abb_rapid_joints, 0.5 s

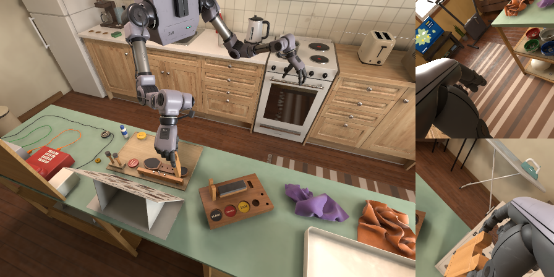R joints 26 20 91 -9 -91 45, 560 -478 285, 0 0 -100, 61 -79 0, 36, tips 14 11 124, 23 80 126, 5 44 66, -12 42 59, -27 39 54. L joints 24 25 91 25 -78 0, 591 423 255, 0 0 -100, -100 0 0, 96, tips 15 12 123, 26 -105 124, 5 -106 125, -16 -106 122, -40 -102 103. Torso joints 757. Base. Camera 995 -727 892, -49 49 -72, 72 70 -1
T_ROB_R: MoveAbsJ [25.8,19.7,90.6,-8.8,-91.3,45.5], vmax, fine, tool0;
T_ROB_R: g_MoveTo 35.7;
T_ROB_R: Set_thumb [14.5,11.4,124.5];
T_ROB_R: Set_index [23.5,80.0,126.0];
T_ROB_R: Set_middle [5.0,44.1,66.3];
T_ROB_R: Set_ring [-11.6,41.5,59.3];
T_ROB_R: Set_little [-27.4,38.8,53.7];
T_ROB_L: MoveAbsJ [24.1,24.6,90.9,24.5,-77.8,0.4], vmax, fine, tool0;
T_ROB_L: g_MoveTo 96.0;
T_ROB_L: Set_thumb [15.0,12.0,123.1];
T_ROB_L: Set_index [25.9,-105.4,124.4];
T_ROB_L: Set_middle [5.0,-106.2,125.3];
T_ROB_L: Set_ring [-16.1,-106.3,121.7];
T_ROB_L: Set_little [-39.7,-102.0,103.2];
Set_torso [756.7];
Set_base [0.0,0.0,0.0];

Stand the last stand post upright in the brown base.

T_ROB_R: MoveAbsJ [25.7,19.8,90.7,-8.8,-91.4,45.4], vmax, fine, tool0;
T_ROB_R: g_MoveTo 21.1;
T_ROB_R: Set_thumb [15.2,16.9,124.3];
T_ROB_R: Set_index [23.6,74.7,125.7];
T_ROB_R: Set_middle [5.0,44.1,66.7];
T_ROB_R: Set_ring [-11.4,41.1,59.7];
T_ROB_R: Set_little [-27.2,38.8,53.6];
T_ROB_L: MoveAbsJ [23.9,24.6,91.0,24.6,-77.8,0.5], vmax, fine, tool0;
Set_base [42.5,53.2,13.5];
